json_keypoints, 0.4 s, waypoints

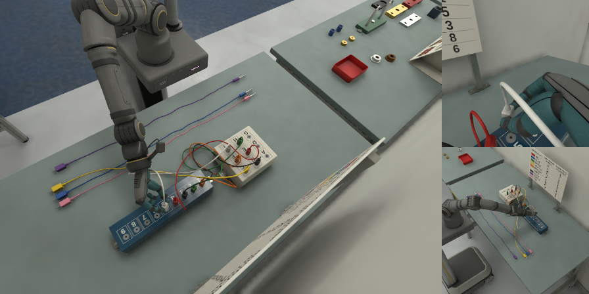R 615 -302 101, 67 33 -67, 48 -87 5, 5, tips 12 27 105, 13 52 105, 5 38 52. Base. Camera 804 -329 747, -33 36 -87, 62 78 10
{"arm": {"points": [534.6, -341.2, 181.3, 608.5, -290.7, 100.3, 620.7, -312.8, 101.6], "thumb": [12.3, 27.3, 104.5], "index": [12.9, 52.2, 105.1], "middle": [5.1, 38.1, 52.4]}, "base": [0.0, 0.0, 0.000]}

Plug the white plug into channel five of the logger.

{"arm": {"points": [528.7, -339.0, 169.3, 603.8, -290.9, 88.5, 613.5, -308.4, 89.5], "thumb": [13.4, 35.8, 102.3], "index": [13.9, 44.6, 103.0], "middle": [5.0, 38.2, 52.5]}, "base": [0.0, -0.2, 0.000]}
